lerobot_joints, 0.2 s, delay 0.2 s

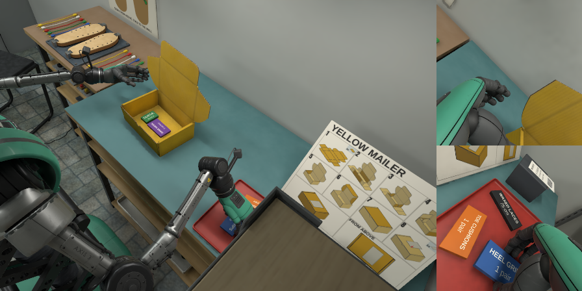R joints 16 52 -8 102 16 -104 88, 445 -493 28, -2 0 -100, 12 -99 0, 47, tips 15 12 125, 21 73 126, 4 76 126, -13 73 121, -28 68 109. L joints 18 46 -28 101 62 -11 77, 583 153 109, 38 -92 -10, -91 -40 15, 88, tips 15 5 124, 21 -99 125, 4 -98 126, -13 -99 122, -28 -99 105. Torso joints 272. Base. Camera 73 -651 826, 52 38 -76, 68 -73 10
{"right_j1.pos": 16.3, "right_j2.pos": 52.0, "right_j3.pos": -8.4, "right_j4.pos": 101.6, "right_j5.pos": 16.0, "right_j6.pos": -104.3, "right_j7.pos": 88.4, "right_grip.pos": 49, "right_thumb_x.pos": 15.1, "right_thumb_y.pos": 12.3, "right_thumb_z.pos": 124.5, "right_index_x.pos": 20.8, "right_index_y.pos": 73.2, "right_index_z.pos": 125.8, "right_middle_x.pos": 4.0, "right_middle_y.pos": 75.9, "right_middle_z.pos": 125.5, "right_ring_x.pos": -12.6, "right_ring_y.pos": 72.7, "right_ring_z.pos": 121.2, "right_little_x.pos": -27.8, "right_little_y.pos": 67.6, "right_little_z.pos": 109.1, "left_j1.pos": 18.0, "left_j2.pos": 46.0, "left_j3.pos": -27.6, "left_j4.pos": 101.3, "left_j5.pos": 62.4, "left_j6.pos": -10.5, "left_j7.pos": 77.3, "left_grip.pos": 92, "left_thumb_x.pos": 14.7, "left_thumb_y.pos": 4.8, "left_thumb_z.pos": 124.2, "left_index_x.pos": 21.3, "left_index_y.pos": -98.8, "left_index_z.pos": 125.0, "left_middle_x.pos": 3.8, "left_middle_y.pos": -98.5, "left_middle_z.pos": 125.7, "left_ring_x.pos": -12.9, "left_ring_y.pos": -98.8, "left_ring_z.pos": 122.1, "left_little_x.pos": -28.2, "left_little_y.pos": -98.9, "left_little_z.pos": 105.2, "t1.pos": 272.0, "forward.pos": 0.0, "left.pos": 0.0, "turn_left.pos": 0.0}

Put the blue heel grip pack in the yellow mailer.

{"right_j1.pos": 18.4, "right_j2.pos": 52.9, "right_j3.pos": -7.2, "right_j4.pos": 103.1, "right_j5.pos": 17.3, "right_j6.pos": -107.7, "right_j7.pos": 86.6, "right_grip.pos": 30, "right_thumb_x.pos": 15.9, "right_thumb_y.pos": 26.6, "right_thumb_z.pos": 122.6, "right_index_x.pos": 20.9, "right_index_y.pos": 67.1, "right_index_z.pos": 124.0, "right_middle_x.pos": 4.0, "right_middle_y.pos": 72.3, "right_middle_z.pos": 124.5, "right_ring_x.pos": -12.6, "right_ring_y.pos": 72.2, "right_ring_z.pos": 121.1, "right_little_x.pos": -27.8, "right_little_y.pos": 70.4, "right_little_z.pos": 109.1, "left_j1.pos": 18.0, "left_j2.pos": 45.9, "left_j3.pos": -27.6, "left_j4.pos": 101.3, "left_j5.pos": 62.4, "left_j6.pos": -10.5, "left_j7.pos": 77.2, "left_grip.pos": 92, "left_thumb_x.pos": 14.5, "left_thumb_y.pos": 4.3, "left_thumb_z.pos": 124.6, "left_index_x.pos": 21.0, "left_index_y.pos": -98.7, "left_index_z.pos": 124.8, "left_middle_x.pos": 3.7, "left_middle_y.pos": -98.5, "left_middle_z.pos": 125.7, "left_ring_x.pos": -12.9, "left_ring_y.pos": -98.9, "left_ring_z.pos": 122.1, "left_little_x.pos": -28.4, "left_little_y.pos": -98.6, "left_little_z.pos": 105.3, "t1.pos": 272.1, "forward.pos": 0.2, "left.pos": 0.0, "turn_left.pos": 0.0}
